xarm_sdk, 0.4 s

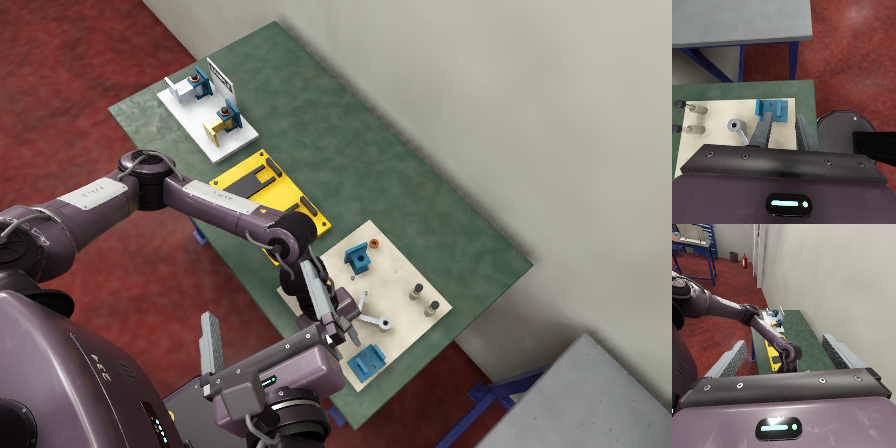R 318 -20 1462, 31 88 -36, 93 -20 30, 110. L 435 -61 1016, 7 -58 -81, -99 3 -11, 33. Camera 289 -165 1929, 28 33 -90, 81 -59 4
right.set_servo_cartesian([318.4, -20.0, 1461.8, 140.5, -62.0, 113.7])
right.set_gripper_position(850)
left.set_servo_cartesian([434.6, -61.4, 1016.4, -172.4, -34.8, -95.8])
left.set_gripper_position(254)

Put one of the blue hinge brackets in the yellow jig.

right.set_servo_cartesian([318.7, -21.4, 1461.8, 140.4, -62.0, 113.8])
left.set_servo_cartesian([430.8, -72.2, 1009.3, -162.6, -14.8, -118.0])
left.set_gripper_position(394)
